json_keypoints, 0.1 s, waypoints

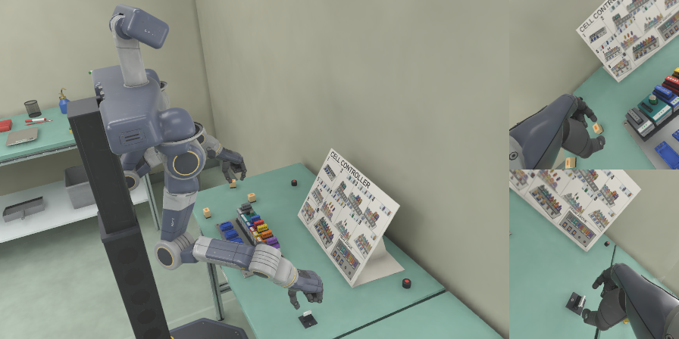R 310 -408 81, 0 0 -100, 100 0 0, 26, tips 15 18 124, 15 76 125, 6 43 74, -10 40 66, -21 39 60. L 331 194 165, 1 0 -100, -99 12 -1, 17, tips 15 -24 124, 16 -69 125, 7 -43 73, -10 -41 64, -22 -40 57. Base. Camera -68 -1171 986, 29 82 -49, 92 -38 -9
{"right": {"points": [309.2, -408.5, 200.8, 286.6, -408.1, 80.7, 332.6, -408.1, 80.9], "thumb": [15.0, 18.4, 124.3], "index": [15.1, 75.7, 125.3], "middle": [6.4, 43.2, 73.8], "ring": [-9.9, 40.1, 66.0], "little": [-20.8, 39.3, 59.6]}, "left": {"points": [330.0, 194.5, 284.5, 313.2, 196.7, 164.3, 349.8, 192.1, 164.8], "thumb": [15.3, -24.4, 124.4], "index": [15.7, -69.1, 125.2], "middle": [6.5, -43.3, 73.5], "ring": [-9.9, -40.9, 64.4], "little": [-21.9, -39.8, 56.7]}, "base": [0.0, 0.0, 0.000]}

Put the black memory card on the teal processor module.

{"right": {"points": [309.5, -407.7, 201.3, 287.1, -407.7, 81.2, 332.9, -407.4, 81.4], "thumb": [15.1, 18.5, 125.0], "index": [14.9, 76.1, 125.5], "middle": [6.4, 43.2, 73.5], "ring": [-10.0, 39.5, 66.3], "little": [-21.2, 39.2, 58.7]}, "left": {"points": [327.5, 244.9, 285.2, 311.6, 247.2, 164.9, 348.5, 241.5, 165.7], "thumb": [15.7, -24.9, 124.6], "index": [15.7, -69.6, 125.9], "middle": [6.7, -43.1, 73.9], "ring": [-9.9, -41.0, 65.0], "little": [-21.8, -39.8, 58.7]}, "base": [0.7, 0.2, 0.000]}
